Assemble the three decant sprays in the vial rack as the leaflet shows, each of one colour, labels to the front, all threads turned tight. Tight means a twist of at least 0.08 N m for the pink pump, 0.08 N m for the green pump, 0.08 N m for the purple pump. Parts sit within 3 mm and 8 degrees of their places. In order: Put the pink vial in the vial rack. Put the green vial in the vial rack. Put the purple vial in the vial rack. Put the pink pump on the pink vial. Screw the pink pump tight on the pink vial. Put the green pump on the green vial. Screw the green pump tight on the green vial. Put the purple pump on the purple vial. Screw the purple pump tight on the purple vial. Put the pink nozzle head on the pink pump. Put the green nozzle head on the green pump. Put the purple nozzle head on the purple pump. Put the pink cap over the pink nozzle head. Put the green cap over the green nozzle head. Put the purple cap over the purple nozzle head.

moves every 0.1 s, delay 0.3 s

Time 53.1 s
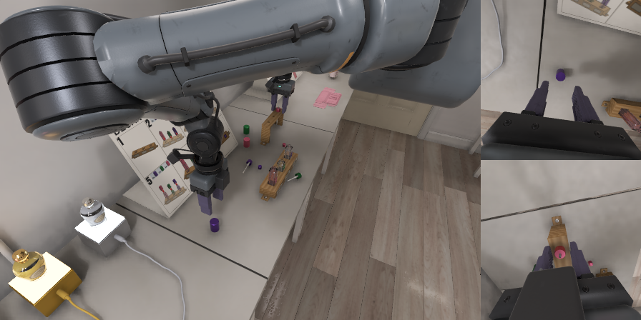C540 R542638498502600499588498452035e595524525 L483635365501600500547500588046e464523306

R497499501500500500496
hold
R500500500500500500496
hold
R500500500500500500496
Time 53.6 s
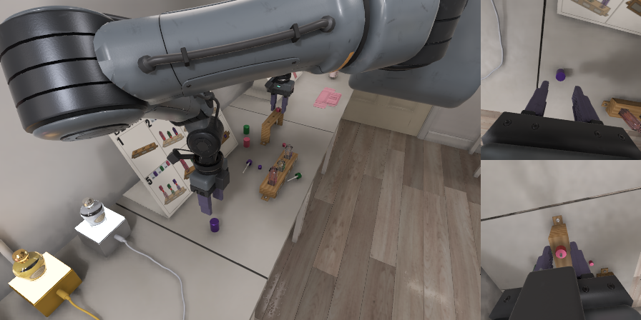C540 R541638499502600499588498452035e594524525 L483635365501600500547500588046e464523306

hold
R500500500500500500496
hold
R500500500500500500496
hold
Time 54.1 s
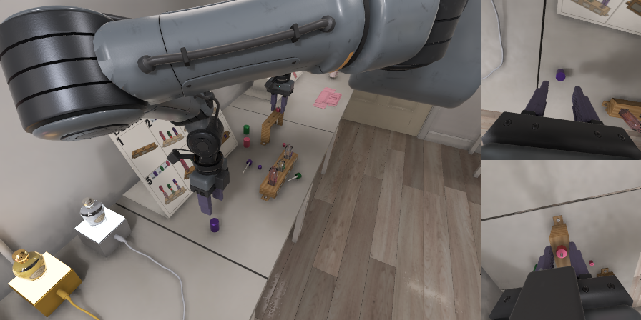C540 R541638499502600500588498452031e594524525 L483635365501600500547500588046e464523306

R500500500500500500496
hold
hold
R500500500500500500496
hold
